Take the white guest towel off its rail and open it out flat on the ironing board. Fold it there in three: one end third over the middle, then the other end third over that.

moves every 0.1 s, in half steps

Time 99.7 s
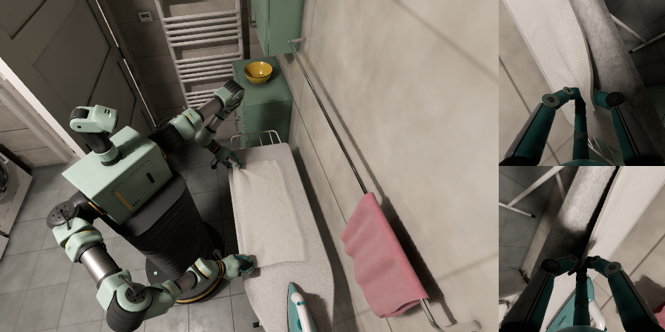C554 R487773329568568528568427511000t500494648i500509646m491504648e412682278 L472773457570566474430570488000t500508647i504493647m494494648e470681496

Rt500511491i490490489m517491486 L498494500t500489492i487511488m515512486
R498494500t500493498i508501499m499502497 Lt500506498i505501497m496501496
R496496499t500487499i515505501m492506499 L496494501t500512500i513497500m489496499
R489496494t500486500i517505503m491507500 L491496503t500512501i514496501m487495500
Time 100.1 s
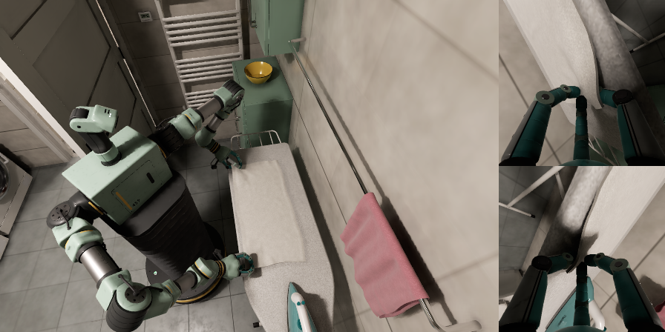C554 R487773329568568528568427511014t500484646i509511645m487507646e412682278 L473773457571566474430571488013t500517646i512493645m488493646e470681496

R480496488i512501503 L487498506
R469494482t500498500i506498501m497502500 L480498511t500502500i504498501m496498500
R459492477i502498500 L475496514498502500500t500499500i500499500
R452492471i500499500 L471494515i499500500m501501500
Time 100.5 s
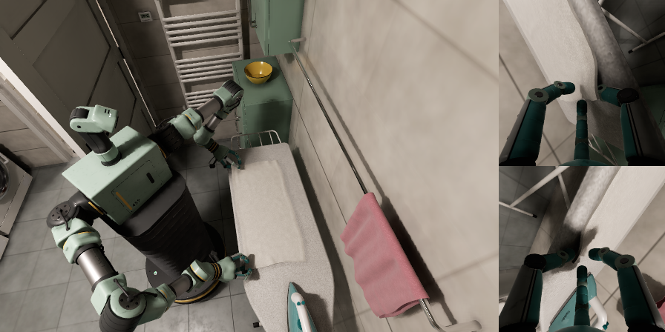C554 R483772326568568528568427511025t500479646i518510647m482510646e409682275 L470773459571566473430570488025t500520647i518490647m482489646e469682497

R449492469 L469494517
R447492468500500498500 L467494516
R447490468503500496500 L466494518
R446486474511500498500 L466494520498500500500
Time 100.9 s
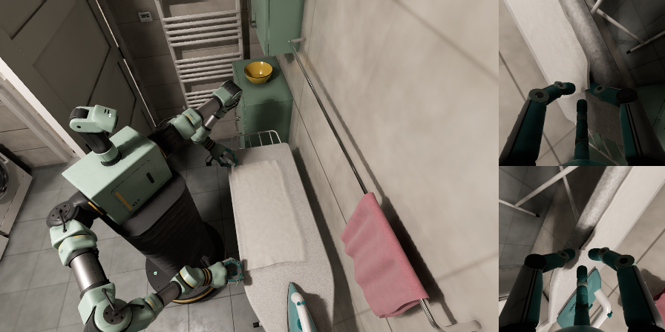C554 R474771321569567529567427511025t500480646i517510647m482510646e401682268 L465772462570565473430570488024t500520647i517490646m483490646e467683499

R447480478518502501500 L466494520
R454474484525506506500 L468494521
R463472489529510509500 L468494521
R471472493532512512500 L472490519500502502500
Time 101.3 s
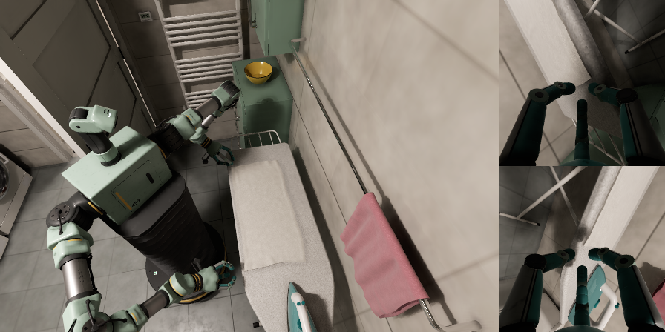C554 R468768318568565535570428499025t500480646i517510647m482510646e391683261 L460771465570565472430570488024t500520647i517490646m483490646e465685500

R477472494532512512500 L478486519501504504500
R479472494532512512500 L491480519505506507500
R483472495532512514500 L500474520506508509500e537460466
R484470497532514514500 L507472519506508509500
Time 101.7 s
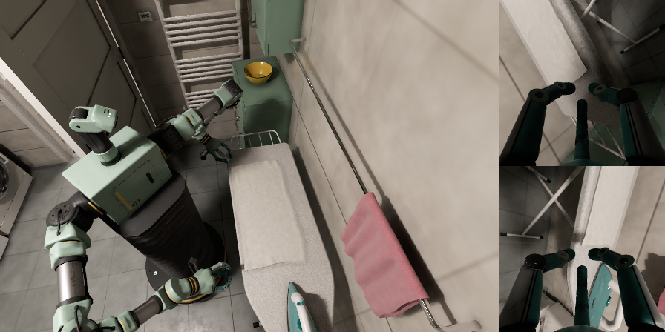C554 R465764318566563542574435481025t500480646i517510647m482510646e384683258 L459769468566569471427567492024t500520647i517490646m483490646e468682498

R488468498532514514500 L511470520506508509500
R490466498530512511500 L513472521506506509500
R492466499528512511500 L511474520507506507500
R494468499525510508500 L509476516505504507500
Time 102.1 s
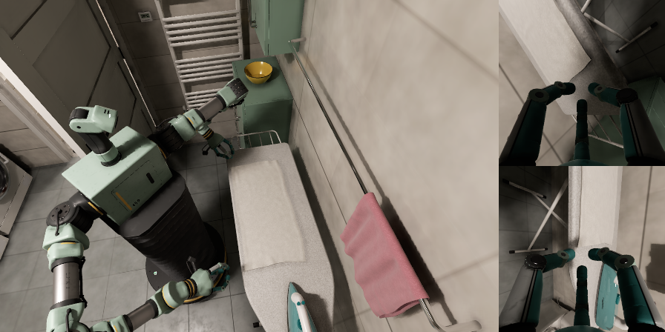C554 R463759318565560547576445466025t500480646i517510647m482510646e380682256 L461765472562573471423564497024t500520647i517490646m483490646e475675491

R494474499519508507500 L506480513
R496480499513504504500 L505486509502502502500
hold
hold
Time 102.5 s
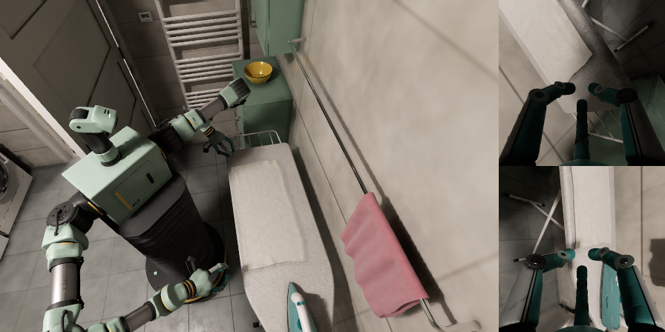C554 R463756318564558550577450460025t500480646i517510647m482510646e378681255 L462763473560574471422562498024t500520647i517490646m483490646e478673488

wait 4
R498500500
hold
hold
hold
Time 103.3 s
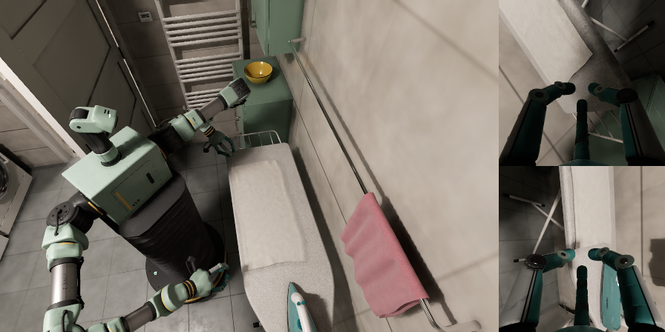C554 R463756318564558550577450460025t500480646i517510647m482510646e378681255 L462763473560574471422563498024t500520647i517490646m483490646e478673487

L505494497504504501500t500504500i504498500m496498500
L513490496509510504500t500513500i511494500m489493500
L525484494517518509500t500514500i512493500m488493500
L534482494522524512500i509495500
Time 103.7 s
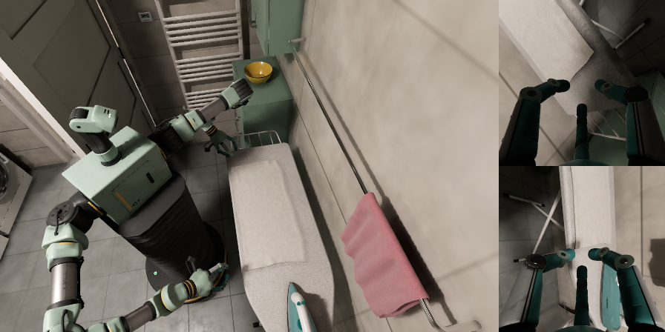C554 R463756318564558550577450460025t500480646i517510647m482510646e378681255 L464762473556577472420560507048t500533647i527484646m473484646e481671483

L540480491524528512500
L543480489526532513500m498499500
L541482489528532513500
L541484487528532515500
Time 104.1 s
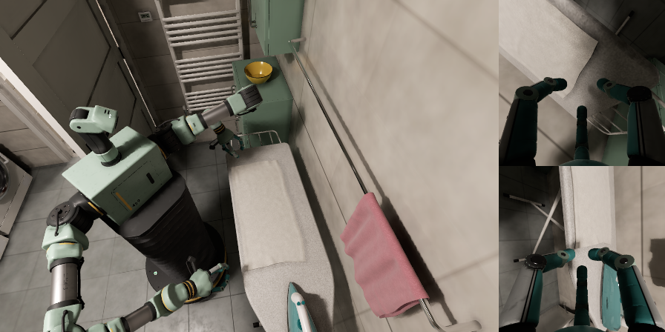C554 R463756318564558550577450460025t500480646i517510647m482510646e378681255 L471760471546585475419552529053t500535647i530483646m470483646e490665465

L539486487528532515500
L539488485528534515500
L538490482526534513500
L536494478526536513500
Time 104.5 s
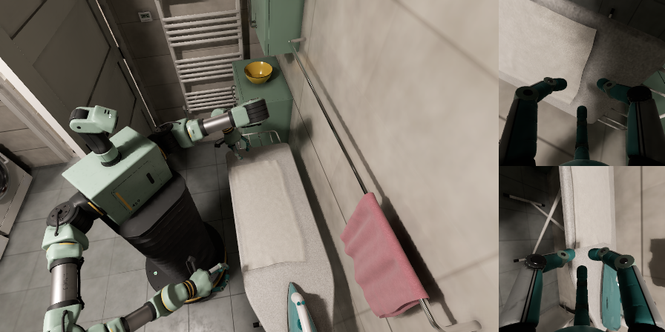C554 R463756318564558550577450460025t500480646i517510647m482510646e378681255 L478758469534592481423539551053t500535647i530483646m470483646e497664443

L532496477524536512500
L531498475522536512500
L531498475520538514500e498514384
L531500475520538514500e493516391
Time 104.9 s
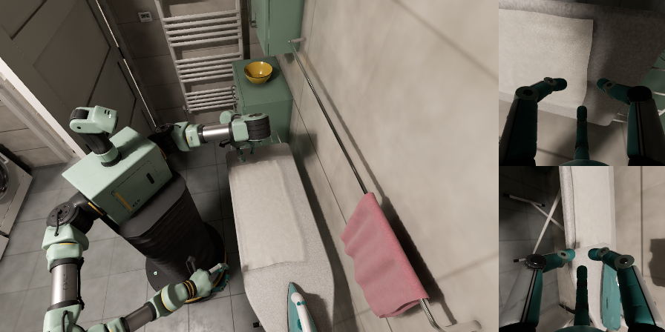C554 R463756318564558550577450460025t500480646i517510647m482510646e378681255 L483759465524596486433526570053t500535647i530483646m470483646e498666423

L530502477520540514500
L530506479518540513500
L530508477516540513500
L530510477514540513500
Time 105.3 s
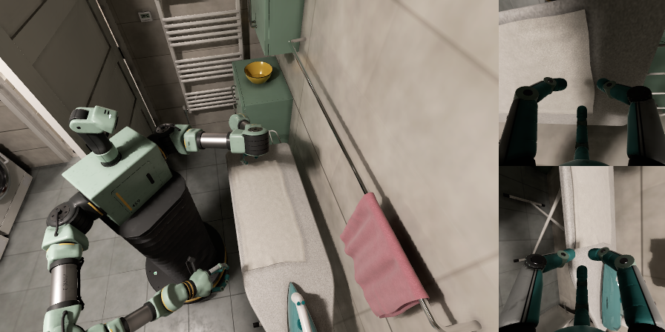C554 R463756318564558550577450460025t500480646i517510647m482510646e378681255 L488760461514599492449514585053t500535647i530483646m470483646e496669409

L531512475514540513500
L531516475512540512500
L529526473510540512500
L529534473510538512500
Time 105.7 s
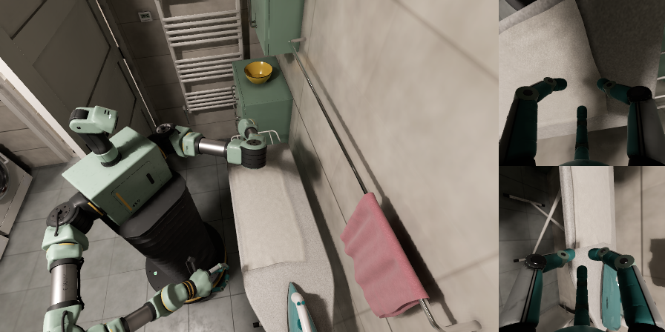C554 R463756317564558550577450460025t500480646i517510647m482510646e378681255 L493763457505600497469505595053t500535647i530483646m470483646e494674398

L525544476508534512500
L520546479506526509500
L510534488503516505500
L503518494502508502500
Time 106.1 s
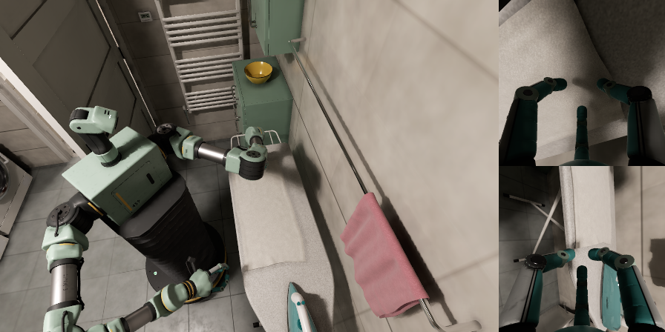C554 R463756317564558550577450460025t500480646i517510647m482510646e378681255 L496770454500600500482500598053t500535647i530483646m470483646e492682392

hold
L498498500
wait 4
L500498502
hold
hold
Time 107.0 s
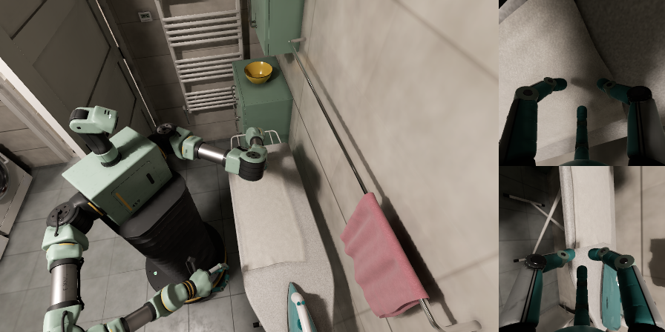C554 R463756317564558550577450460025t500480646i517510647m482510646e378681255 L497771454500600500483500599053t500535647i530483646m470483646e492683391

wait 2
L497500504
L497504506
L495508507
L495512507e503508505
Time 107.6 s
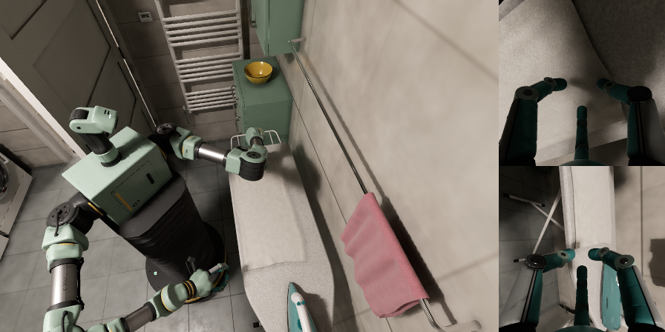C554 R463756317564558550577450460025t500480646i517510647m482510646e378681255 L496772455500600500483500599053t500535647i530483646m470483646e492683392

L497514506
L497512504
L498510502
L498508502
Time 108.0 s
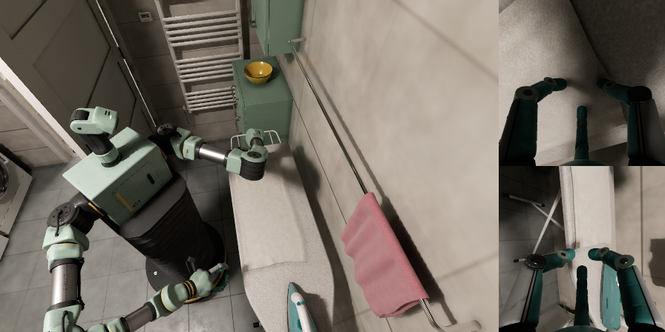C554 R463756318564558550577450460025t500480646i517510647m482510646e378681255 L496774455500600500483500599053t500535647i530483646m470483646e493685393

L498508502
L498506502
L496504501
L496504499
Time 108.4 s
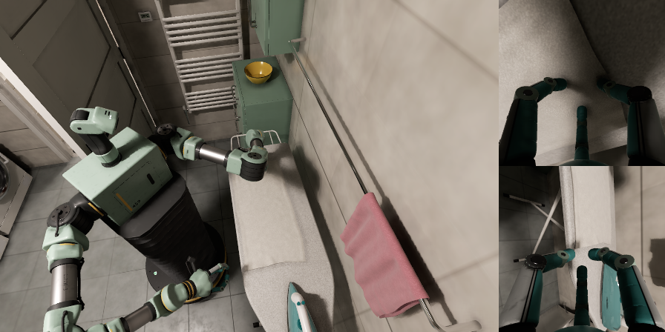C554 R463756317564558550577450460025t500480646i517510647m482510646e378681255 L496776455500600500483500599053t500535647i530483646m470483646e493686393

L496504499
L498504500
L498504502
L498506502
L498498502
Li501499501
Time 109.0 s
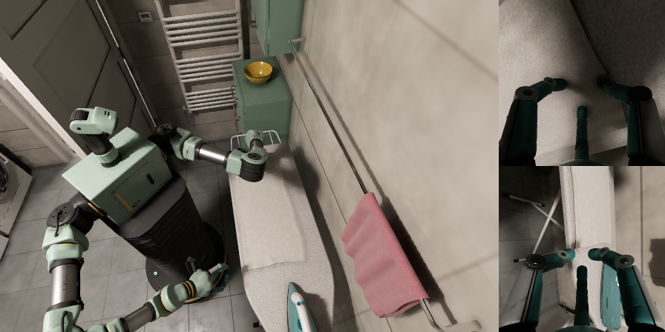C554 R463756317564558550577450460025t500480646i517510647m482510646e378681255 L496776455500600500483500599053t500535647i530483646m470483646e493687393

Lm500499501
Lt500501500
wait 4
L498502500i502500500
hold
hold
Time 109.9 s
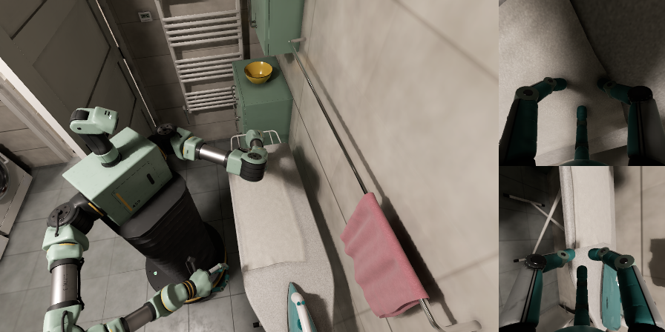C554 R463756317564558550577450460025t500480646i517510647m482510646e378681255 L496776455500600500483500599054t500535647i530483647m470483647e493687393

hold
Lt500495500i496502500m505503500
L496502499
L496502497t500495500i496502500
L497504495t500495500i495502500m506503500
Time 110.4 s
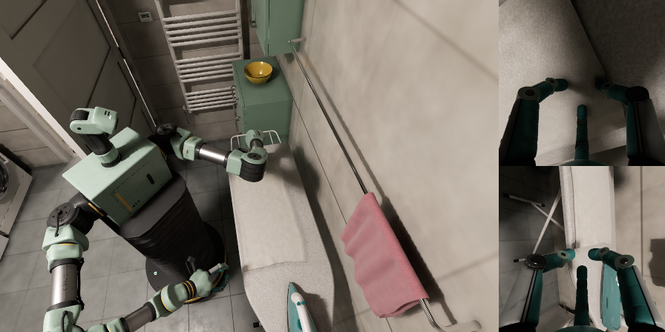C554 R463756317564558550577450460025t500480646i517510647m482510646e378681255 L496776455500600500483500599048t500531647i528484647m471484647e492687393

L497502493t500495500i495502500
L497502493t500495500i495502500m506502499
L497504493t500495500i495502500m502499499
L497504493t500495500i495502500
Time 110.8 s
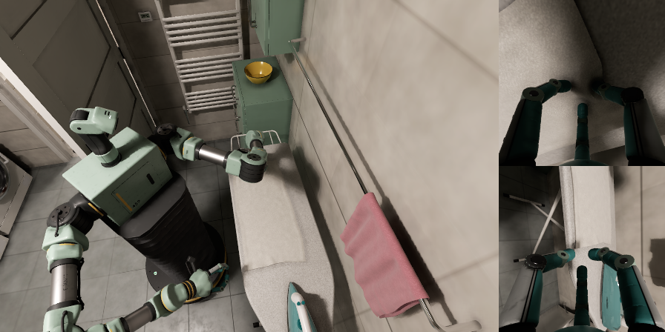C554 R463756317564558550577450460025t500480646i517510647m482510646e378681255 L496776454500600500483500599038t500526647i524487647m474487647e492687392

L499502494t500494500i495502500
L499502492t500494500i495503500
Lt500494499i494502499
L501504492t500494499i494502499
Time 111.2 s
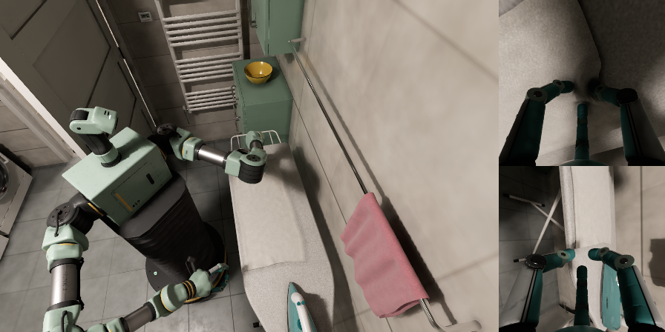C554 R463756317564558550577450460025t500480646i517510647m482510646e378681255 L496776453500600500483500599032t500520647i520490647m474486646e492687391

Lt500494500i494502500
L501502494t500495500
Lt500497500i495502500
Lt500500499i494502499
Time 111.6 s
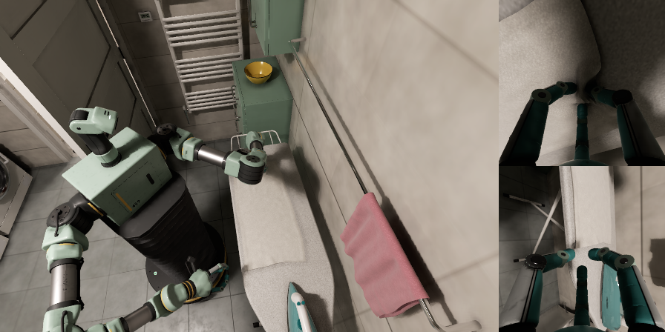C554 R463756317564558550577450460025t500480646i517510647m482510646e378681255 L496776453500600500483500599025t500515647i516492647m474486646e491687390

Li494502500
Li494502500
Li494502500
L500504500t500497499i495502497m503501499
